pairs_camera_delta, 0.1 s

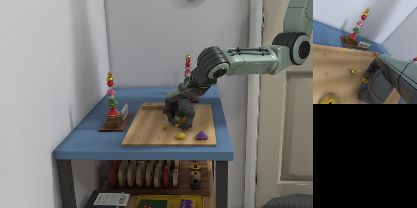R 71 72 1103, 0 94 34, -56 -28 78, 6, tips 22 37 129, 24 71 131, 8 53 83, -13 49 74. Base. Camera 1155, -4 -96 -29

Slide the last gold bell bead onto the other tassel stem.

position x=+0 y=-6 z=-2 grip=-6 thumb thumb_x=+1 thumb_y=+4 thumb_z=-1 index index_x=+0 index_y=-5 index_z=-2 middle middle_x=+0 middle_y=+0 middle_z=-4 ring ring_x=+0 ring_y=+1 ring_z=-3 | base forward=+0 left=+0 turn_left=+0.0
